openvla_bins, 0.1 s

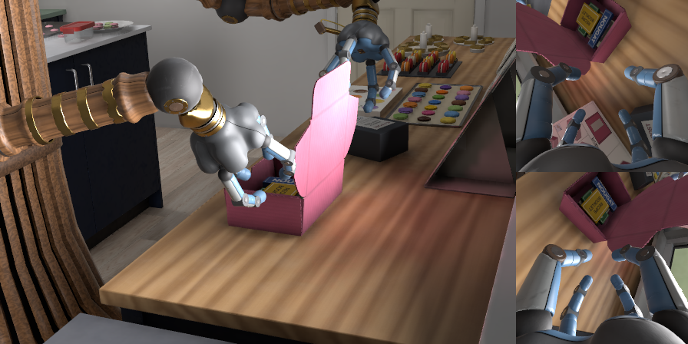R 8 0 1287, 46 44 77, 87 -3 -50, 58, tips 0 -39 179, 38 0 179, 0 39 179, -42 0 179. L 230 -181 1715, -14 94 -30, -86 4 51, 113, tips 0 68 179, 64 0 179, 0 -65 179, -66 0 179. Base. Camera 1411, -5 -94 -34

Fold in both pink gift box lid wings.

132 128 127 135 133 129 63 128 129 128 127 128 128 128 127 128 129 128 128 130 130 125 120 119 130 136 128 127 128 126 128 128 128 130 128 129 128 128 128 128 128
